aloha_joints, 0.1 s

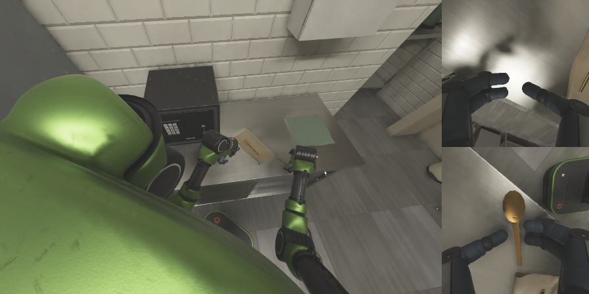R joints -20 15 91 -14 -71 -158, 587 -62 901, -4 1 -100, -100 3 4, 21, tips 0 -19 128, 12 19 131, -12 19 130. L joints 5 -18 140 14 -85 162, 379 221 982, 0 0 -100, 96 -29 0, 18, tips 0 18 129, 12 -17 131, -12 -17 131. Torso joints 680. Camera 86 42 1670, 41 31 -86, 61 -80 0
[0.085, -0.308, 2.449, 0.240, -1.480, 2.821, 0.14, 0.000, 0.018, 0.129, 0.012, -0.017, 0.131, -0.012, -0.017, 0.131, -0.345, 0.256, 1.593, -0.237, -1.232, -2.755, 0.17, 0.000, -0.019, 0.128, 0.012, 0.019, 0.131, -0.012, 0.019, 0.130, 0.680]

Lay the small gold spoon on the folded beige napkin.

[0.084, -0.306, 2.448, 0.239, -1.482, 2.822, 0.14, 0.000, 0.018, 0.129, 0.012, -0.017, 0.131, -0.012, -0.017, 0.131, -0.345, 0.257, 1.588, -0.235, -1.231, -2.755, 0.11, 0.000, -0.016, 0.129, 0.012, 0.014, 0.131, -0.012, 0.014, 0.130, 0.680]
